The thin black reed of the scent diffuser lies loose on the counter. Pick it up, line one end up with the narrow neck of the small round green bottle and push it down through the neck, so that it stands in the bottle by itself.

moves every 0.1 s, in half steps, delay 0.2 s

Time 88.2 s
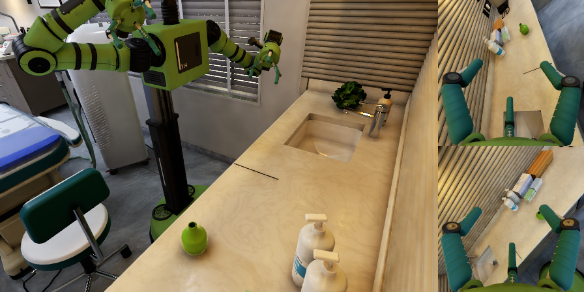C533 R457531407549546426414511450102e371541432 L539580486474536411412528537102e542602591

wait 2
R504500500
R509500500501498498500e508506488
R515500501503496495500e519510480
R522502500504494493500e525518472
R529502501506494492500e533518465
R537504503507492490500e541524458
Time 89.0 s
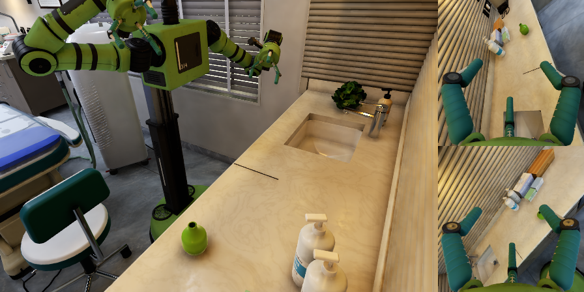C533 R458531407551545427415512449102e372541431 L539580486474536411412528537102e542602591

R542502505509492487500e551530451
R548504506511490483500e559536449
R553504506513490482500e569542447
R557508506519490480500e578546447
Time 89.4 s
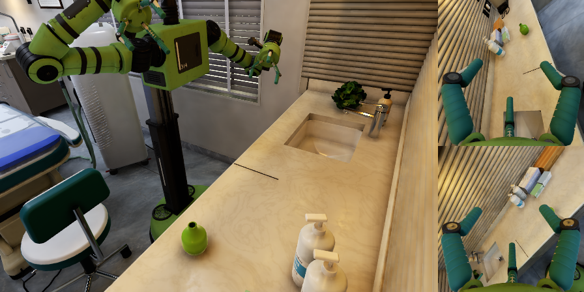C533 R463531408556545431418519446102e379545424 L539580486474536411412528537102e542602591

R564516501525492481500e587552447
R573526492534494481500e596558454
R589544477546496485500e605568458
R607568468556498490500e614574467
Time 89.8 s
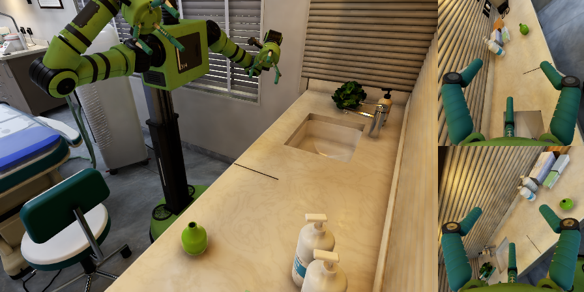C533 R473532409565545439424534444102e392553415 L539580486474536411412528537102e542602591

R622596465564500496500e622574480
R634620473567504504500e621576490
R640640487566506510500e623578503
R640654509563508518500e626576515
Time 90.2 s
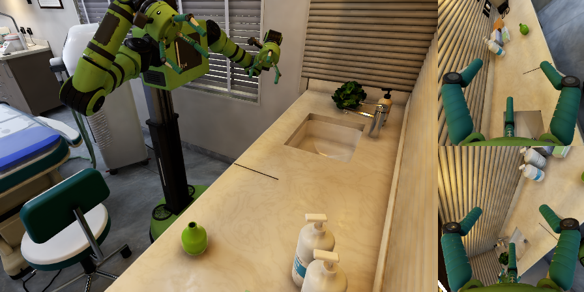C533 R490542404570556456429555457102e411564409 L539580486474536411412528537102e542601591

R637664530558508522500e623576527
R629674550553508528500e618574541
R620688568548508535500e611570550
R606702579540508542500
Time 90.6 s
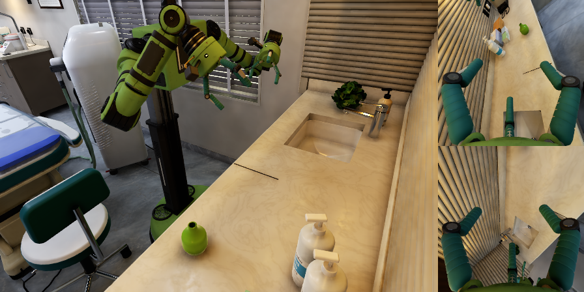C533 R514568404563575480422561483102e433578410 L539580486474536411412528537102e542602591

R584708582531508546500
R558702578521508548500
R534688570513508546500
R516670563506506543500
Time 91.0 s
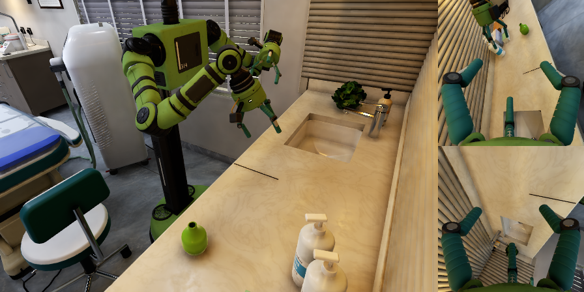C533 R533601416543590499410543501102e451589419 L540580486474536411412528537102e542601592

R503648557499504538500e540526542
R494628548497502534500e533520537
R489604539495502529500e527516531
R489582532496502522500e522514527
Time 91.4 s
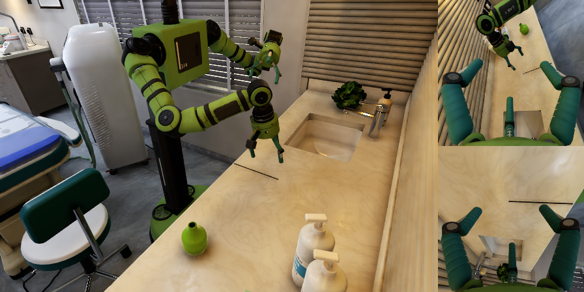C533 R538632428517598504402517506102e461595429 L540580486474536411412528537102e542601592

R490562524495500515500
R492542516497500510500
R494522508497500505500
hold
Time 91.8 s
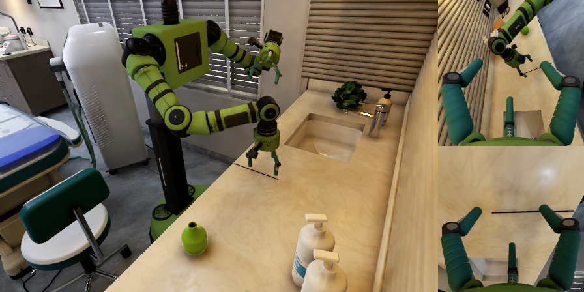C533 R536648434502600501400502507102e465598433 L540580486474536411412528537102e542602591

R499502502
hold
hold
R500510500500500500460
